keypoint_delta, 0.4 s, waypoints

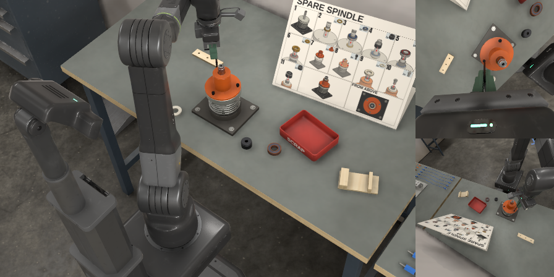R -80 1135 1221, 1 100 -1, 3 -1 -100, 4. Base. Camera 1349, -7 78 62, 100 9 0

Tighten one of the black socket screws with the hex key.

R502501495487499494510499512 B500500500
